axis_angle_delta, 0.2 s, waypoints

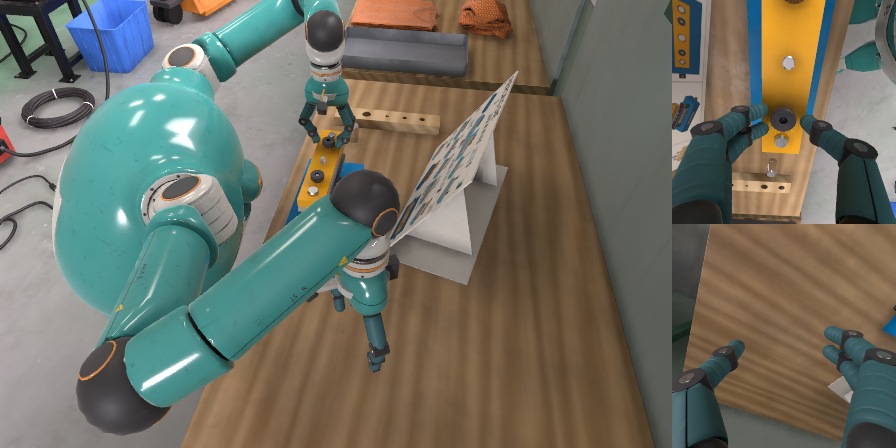R 285 -464 213, 0 -1 -100, -11 99 -1, 86, tips 0 -52 145, 12 51 147, -12 51 147. L 350 41 179, 0 0 -100, -93 38 0, 34, tips 0 26 146, 12 -25 147, -12 -24 147. Base. Camera 178 -807 784, 15 69 -71, 97 -23 -1

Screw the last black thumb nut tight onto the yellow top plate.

right position: 0.0 0.0 0.0; gripper: 8.7; thumb: 0.0 0.0 0.0; index: 0.0 0.0 0.0; middle: 0.0 0.0 0.0
left position: 0.0 -0.1 0.0; rotation: -0.02 0.00 1.00 28.0; gripper: 3.5; thumb: 0.0 0.0 0.0; index: 0.0 0.0 0.0; middle: 0.0 0.0 0.0
base: 0.0 0.0 0.0
